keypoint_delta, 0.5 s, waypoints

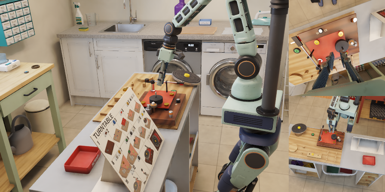R 50 610 1515, -25 97 2, -33 -7 -94, 24. Base. Camera 803, -2 42 91, 100 6 0

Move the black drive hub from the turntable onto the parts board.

R468513471510500503517506510 B500500500
